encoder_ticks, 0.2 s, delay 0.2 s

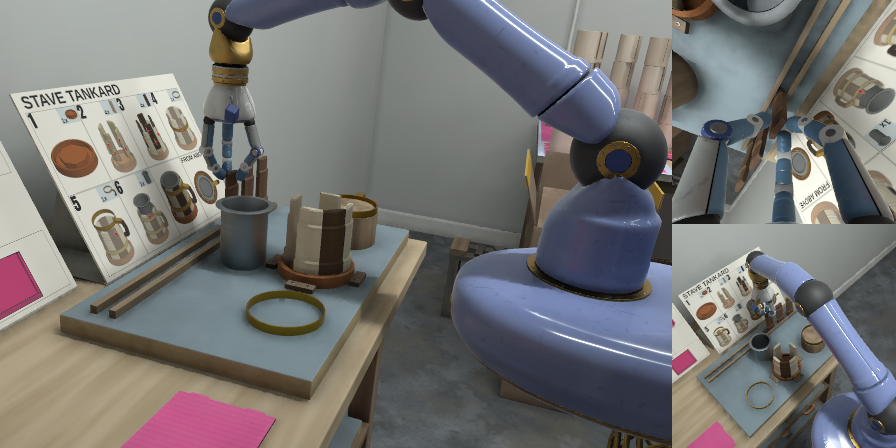R joints 4 51 -10 59 8 71 -13, 653 -95 937, 0 0 -100, 100 0 0, 16, tips 0 -25 146, 10 6 147, -10 6 147. Torso joints 518. Base. Camera 179 833 1220, 26 -91 -33, -95 -31 9
2098,2629,1938,2718,2139,2852,1901,16,0,-25,146,10,6,147,-10,6,147,518,0,0,2048

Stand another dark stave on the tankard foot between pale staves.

2089,2635,1920,2728,2154,2838,1892,16,0,-25,146,11,6,147,-10,6,147,518,0,0,2048
